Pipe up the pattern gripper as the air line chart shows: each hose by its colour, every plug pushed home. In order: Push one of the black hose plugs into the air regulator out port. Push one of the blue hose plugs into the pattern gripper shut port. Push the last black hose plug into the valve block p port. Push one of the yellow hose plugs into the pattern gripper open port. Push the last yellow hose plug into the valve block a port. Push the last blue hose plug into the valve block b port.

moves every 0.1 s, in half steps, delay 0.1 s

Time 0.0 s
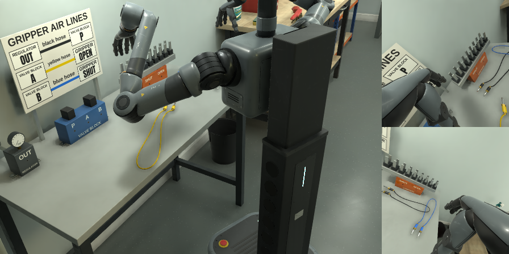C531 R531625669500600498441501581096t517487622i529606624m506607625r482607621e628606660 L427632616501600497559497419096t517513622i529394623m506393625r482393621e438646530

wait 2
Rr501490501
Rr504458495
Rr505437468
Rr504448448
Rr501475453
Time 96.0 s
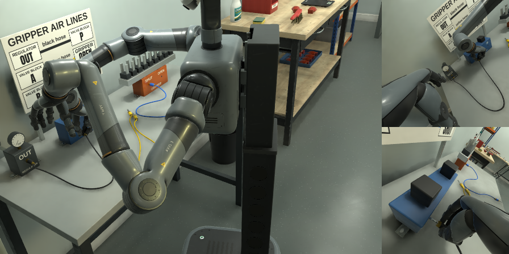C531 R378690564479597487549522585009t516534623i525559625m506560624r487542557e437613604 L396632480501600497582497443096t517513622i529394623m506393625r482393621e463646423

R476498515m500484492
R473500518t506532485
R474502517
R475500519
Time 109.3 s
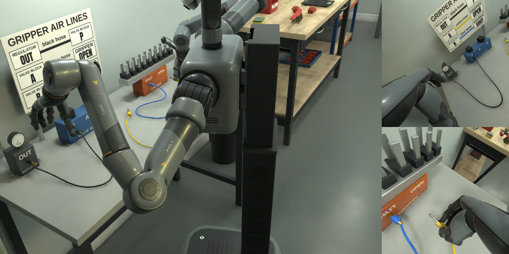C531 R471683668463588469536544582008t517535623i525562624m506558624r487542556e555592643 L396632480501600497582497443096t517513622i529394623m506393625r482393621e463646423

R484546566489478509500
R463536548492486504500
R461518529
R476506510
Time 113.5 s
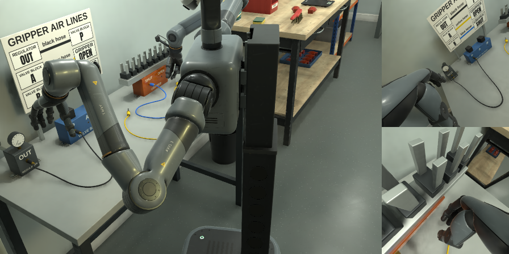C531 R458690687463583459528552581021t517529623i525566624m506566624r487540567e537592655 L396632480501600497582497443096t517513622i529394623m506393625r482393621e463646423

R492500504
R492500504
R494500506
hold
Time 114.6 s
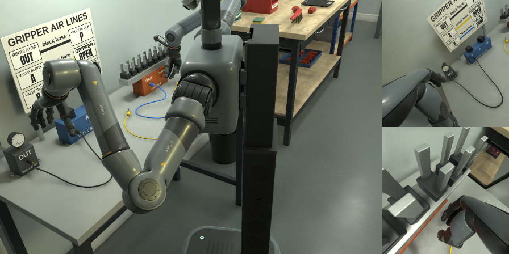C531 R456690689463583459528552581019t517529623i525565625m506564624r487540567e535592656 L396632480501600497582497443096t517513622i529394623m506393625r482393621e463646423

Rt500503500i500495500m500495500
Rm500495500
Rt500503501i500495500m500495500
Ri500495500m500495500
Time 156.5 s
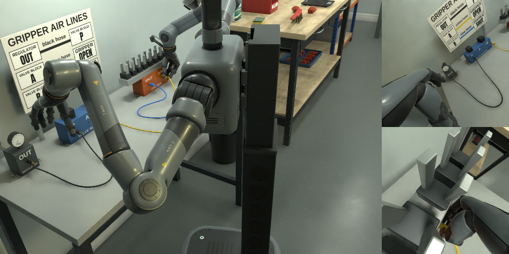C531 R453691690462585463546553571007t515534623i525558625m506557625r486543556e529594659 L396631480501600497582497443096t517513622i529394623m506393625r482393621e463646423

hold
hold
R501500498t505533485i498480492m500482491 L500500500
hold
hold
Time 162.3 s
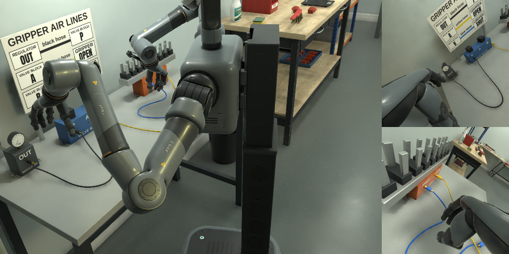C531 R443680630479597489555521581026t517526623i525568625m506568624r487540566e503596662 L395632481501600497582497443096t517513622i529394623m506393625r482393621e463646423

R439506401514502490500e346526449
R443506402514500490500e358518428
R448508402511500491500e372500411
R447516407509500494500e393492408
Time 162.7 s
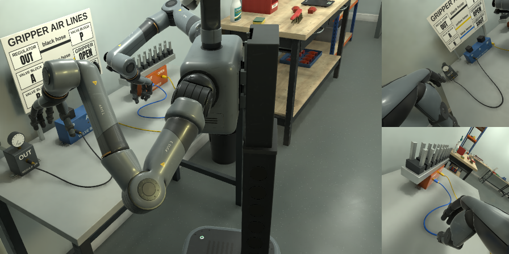C531 R431682609488599501557507582026t517526623i525568625m506568624r487540566e469602652 L395632481501600497582497443096t517513622i529394623m506393625r482393621e463646423

R454532421e417496412
R473554450e448512441
R487564477e469528464
R494562494
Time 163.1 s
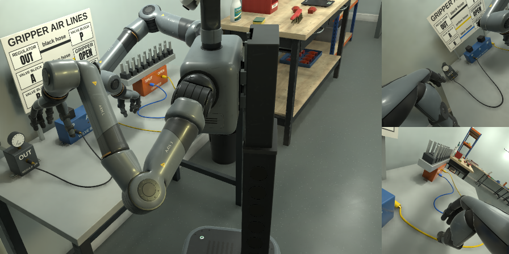C531 R421689593491599506558501582026t517526623i525568625m506568624r487540566e450602634 L395632480502600497582497443096t517513622i529394623m506393625r482393621e463646423

R499552502
R502538501
R498522492
R494508477
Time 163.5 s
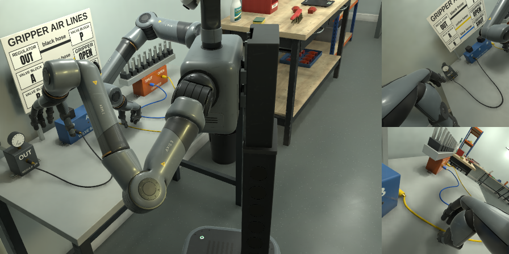C531 R421700592490599505557502582026t517526623i525568625m506568624r487540566e448608631 L395632481501600497582497443096t517513622i529394623m506393625r482393621e463646423

R492502461
R492502451
R493502447500500500500
R495500443500504500500m500500501
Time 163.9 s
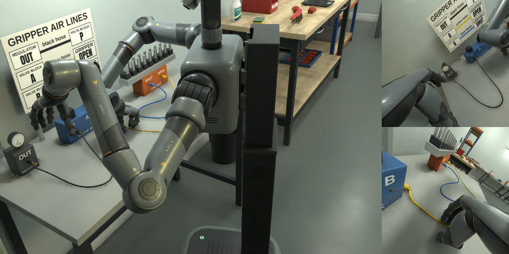C531 R419701585490599505557502582026t517526623i525568625m506568624r487540566e444610626 L395632481501600497582497443096t517513622i529394623m506393625r482393621e463646423

R499500444500508500500
R502500443500510500500
R506502444500510500500
R511502445499510502500
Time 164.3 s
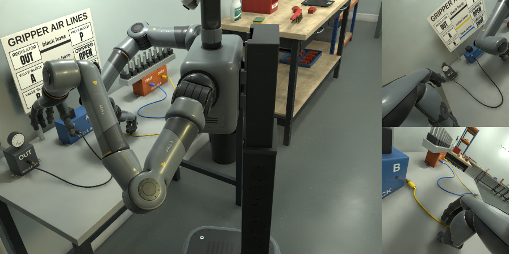C531 R419701572491599506561501579026t517526623i525568625m506568625r487540566e440614617 L395632481501600497582497443096t517513622i529394623m506393625r482393621e463646423

R515500445499510502500
R519500447500510500500
R521502447500510500500
R525502449497510501500m500499500
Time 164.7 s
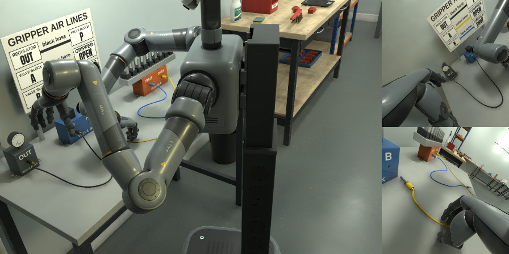C531 R422701561491599507567501574026t517526623i525568625m506568625r487540566e438617609 L395632481501600497582497443096t517513622i529394623m506393625r482393621e463646423

R529502450497512501500
R531500454500512500500
R531500454500510500500
R531500454500510500500m500501500
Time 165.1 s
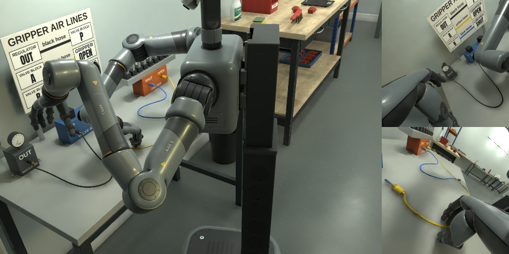C531 R427701550492599507573501568026t517526623i525568625m506567625r487540566e437620602 L395632481501600497582497443096t517513622i529394623m506393625r482393621e463646423

R532502456500510500500
R530502460499508502500
R519490472497506501500m500501500
R503470492
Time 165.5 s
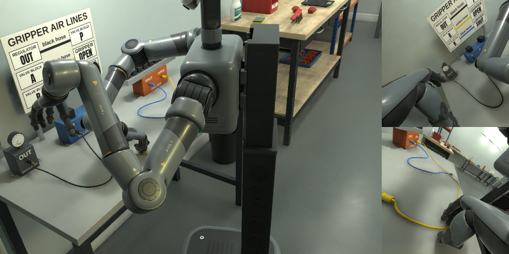C531 R434701540492599508578501563026t517525623i525568625m506567624r487540566e437623596 L395632481501600497582497443096t517513622i529394623m506393625r482393621e463646423

R488454507e498466511
R485450512e495450504
R489460509e496456502
R495480504e499476502
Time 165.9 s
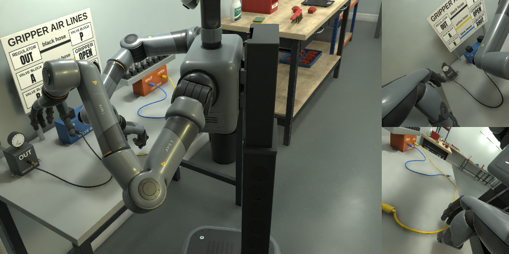C531 R433692540492599507578502562026t517525623i525568625m506568624r487540566e436616597 L395632481501600497582497443096t517513622i529394623m506393625r482393621e463646423

Re497494498
hold
R500500500
hold
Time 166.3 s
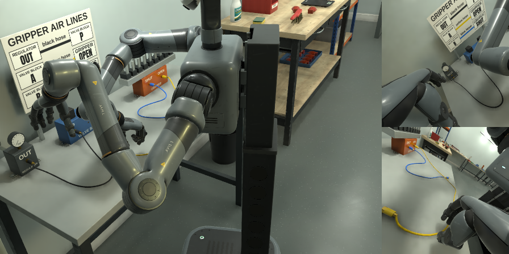C531 R432690540492599507578502562026t517525623i525568625m506568624r487540566e436613597 L395632481501600497582497443096t517513622i529394623m506393625r482393621e463646423

R498488503
R492464509502496501500e502462501
R477450523502494501500e503448509
R453458545500492500500e506454523
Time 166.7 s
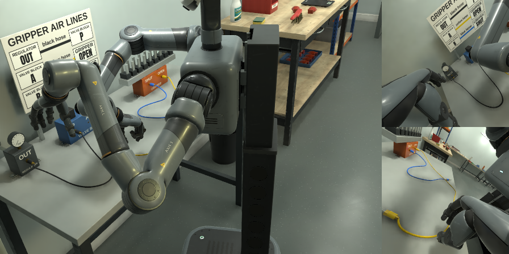C531 R431685542492599508577502564026t517525623i525568625m506568624r487540566e436610598 L395632481502600497582497443096t517513622i529394623m506393625r482393621e463647423

R432480565500490500500e508456524
R424502577501490498500e507470522
R426514571500492500500
R435526560502492501500
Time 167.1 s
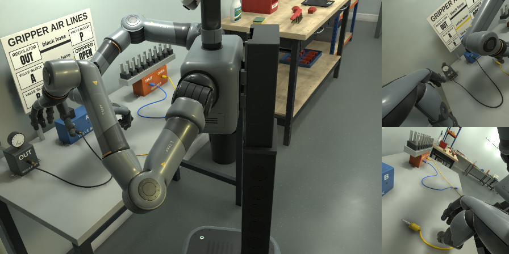C531 R416682556492599507573501568026t517525623i525568625m506568624r487540566e438601603 L395632481501600497582497443096t517513622i529394623m506393625r482393621e463646423

R454534544502494501500
R476540525
R492534509
hold
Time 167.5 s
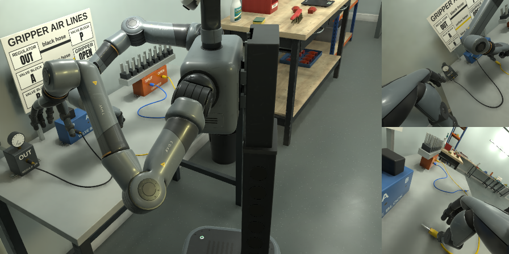C531 R408689564492599507571501571026t517525623i525568625m506568624r487540566e438604605 L395632481501600497582497443096t517513622i529394623m506393625r482393621e463646423

R501504498
hold
hold
R498518499
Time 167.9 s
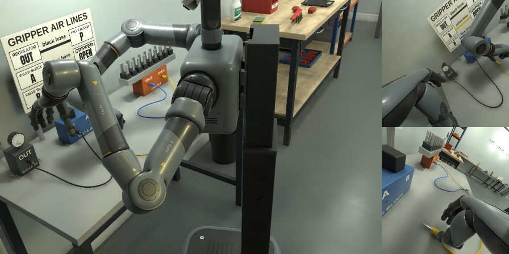C531 R408691564491599507571501571026t517525623i525568625m506568624r487540566e437605605 L395632481501600497582497443096t517513622i529394623m506393625r482393621e463646423

R497536498
R497542498
R497538501
R499530502
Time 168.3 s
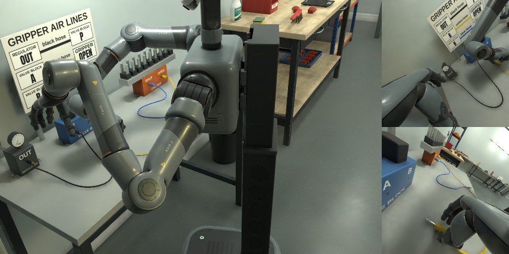C531 R407698563491599507571501571026t517525623i525568625m506568624r487540566e437609603 L395632481501600497582497443096t517513622i529394623m506393625r482393621e463646423

R502520501
R500510500
hold
hold
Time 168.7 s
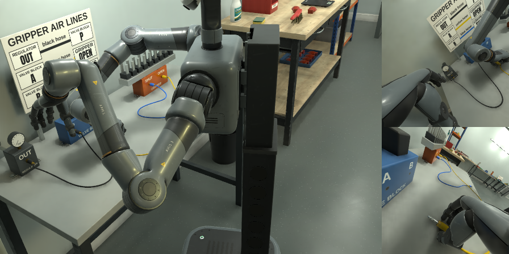C531 R407701564491599507571501571026t517525623i525568625m506568624r487540566e437612602 L396632481501600497582497443096t517513622i529394623m506393625r482393621e463646423

hold
Rt500504500i500495500m500496501
hold
Rt500504500i500495500
Rt500504500i500495500m500496500
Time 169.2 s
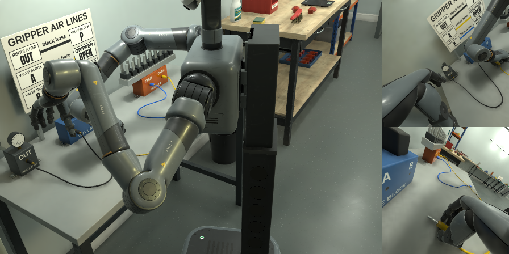C531 R407701564492599507571501571019t517529623i525564625m506565624r487540566e437612602 L396632481501600497582497443096t517513622i529394623m506393625r482393621e463646423

Ri500495500m500496500
Rt500503500i500495500m500496500
R500502500t500504500m500497501
Rt500499500i500500499m500497501
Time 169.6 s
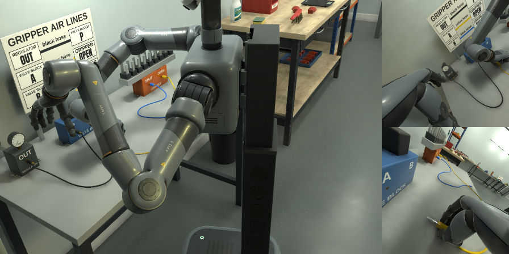C531 R407701564492599507571501571013t517531624i525560625m506561624r487540566e437612602 L396632481501600497582497443096t517513622i529394623m506393625r482393621e463646423

Rt500503499i500497499m500501500
Rt501510497i500494498m500498499r500500498
Rt502517495i499491498m500495498r500500497
Rt502517494i499491497m500494497
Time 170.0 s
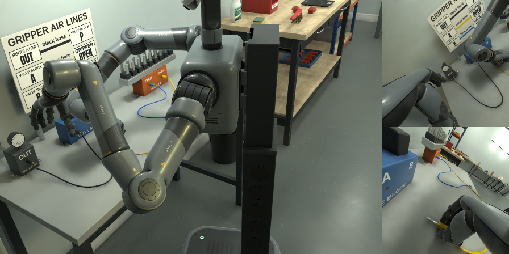C531 R407701564491599507571501571011t516532623i525559625m506560624r487540565e437612602 L395632481501600497582497443096t517513622i529394623m506393625r482393621e463646423

Rt502516495m500493497r500500497
Ri499490496r500500497
hold
Ri499490497r500500497
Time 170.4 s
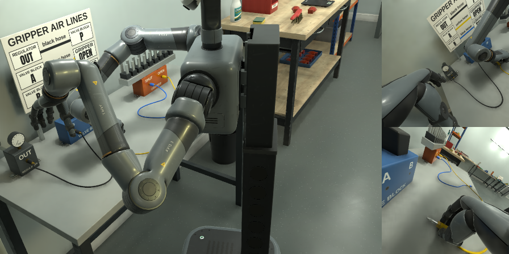C531 R407701564491599507571501571010t516533623i525558625m506560624r487540562e437612602 L395632481501600497582497443096t517513622i529394623m506393625r482393621e463646423

hold
R500498500
R500494500r500501498
R498482499
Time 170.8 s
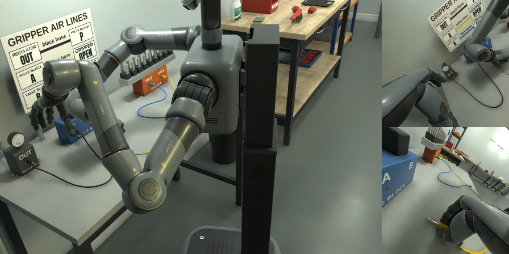C531 R407701564491599507571501571010t516533623i524558625m506560624r487540559e437612602 L395632481501600497582497443096t517513622i529394623m506393625r482393621e463646423

R500470500
R503458502495496504500r500501499
R506448506489488509500
R500458517481480514500
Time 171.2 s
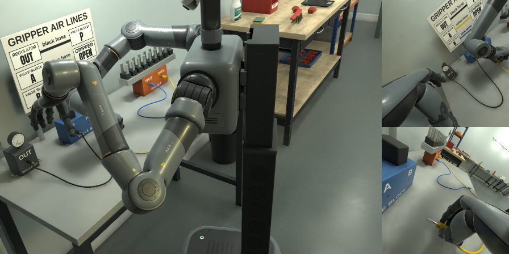C531 R407694564489599504569505572010t516533623i524558625m506560624r487542557e437608605 L395632480502600497582497443096t517513622i529394623m506393625r482393621e463646423

R490484529476474515500t503516495r500501499
R478502536479480513500
R469506532
R471504521497498501500
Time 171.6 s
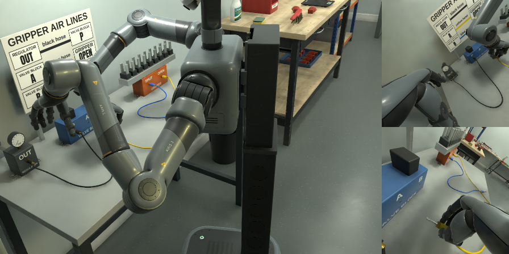C531 R404690569479597487556522580010t517533623i524558625m506560624r486543556e442601618 L396632481501600497582497443096t517513622i529394623m506393625r482393621e463646423

R486502507
hold
R501500498502500501500
hold
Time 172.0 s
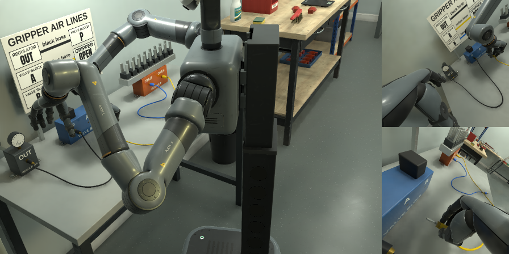C531 R401691571480597487556522580010t517533623i524558625m506560624r486543556e442601619 L395632480502600497582497443096t517513622i529394623m506393625r482393621e463646423

hold
R487498508501500503500
R477498516502500504500
R472498520502500504500
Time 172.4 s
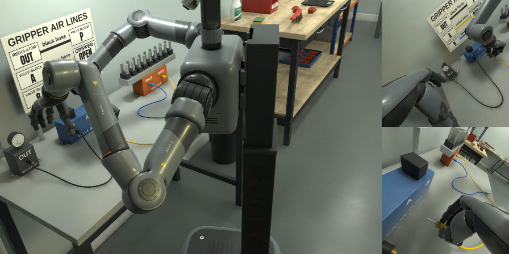C531 R399691572478597488555523580010t517533623i524558625m506560624r486543556e442601619 L395632480501600497582497443096t517513622i529394623m506393625r482393621e463646423

R475500519502500504500
R475500519504500505500
R476498518504500505500
R479498513
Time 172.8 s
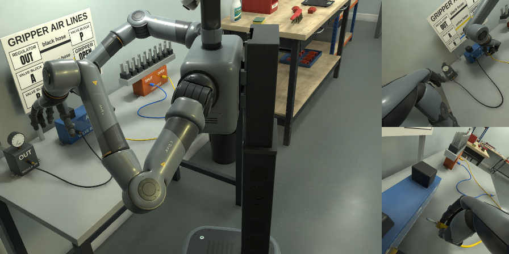C531 R394691576475596490555522581010t517533623i524558625m506560624r486543556e442601619 L395632481501600497582497443096t517513622i529394623m506393625r482393621e463646423

R483500510
R487500508
R491500506
R494500506
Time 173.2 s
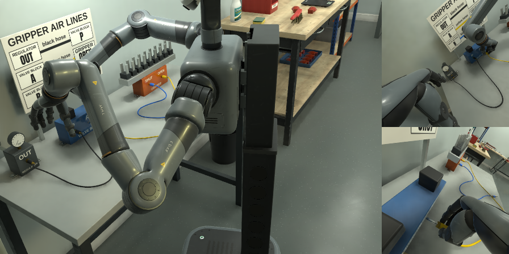C531 R390690578475596490555522581010t517533623i524558625m506560624r486543556e442602618 L395632481501600497582497443096t517513622i529394623m506393625r482393621e463646423

R495500504
R496498502
hold
hold
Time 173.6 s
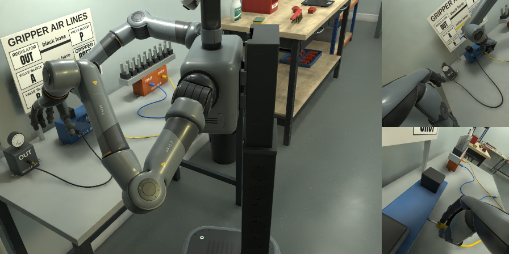C531 R389690579475596490554522581010t517533623i524558625m506560623r486543556e442602618 L395632481501600497582497443096t517513622i529394623m506393625r482393621e463646423

R500500500
R499500502t503519494i499488496m500492497
R491500506t504529488i499483493m500487494
R485500512t505531487i499482492
R481500514t505532486i498481492m500485493
